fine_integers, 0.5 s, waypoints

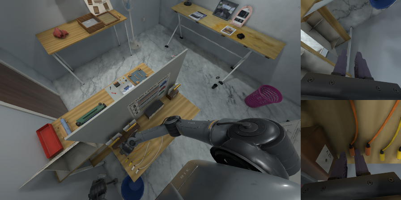R 341 142 34, 15 36 -92, -99 -3 -17, 22. L 281 348 103, 23 25 -94, -73 68 0, 22. Base. Camera 207 -40 979, 33 -28 -90, -65 -76 0
34070,14153,3421,-20170,18928,1969,2207,28077,34777,10312,-11273,25797,1990,2198,0,0,0

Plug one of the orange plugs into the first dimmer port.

33939,14001,1821,-20151,19071,1815,2207,28196,34789,10393,-11273,25797,1983,2198,6,-24,-1
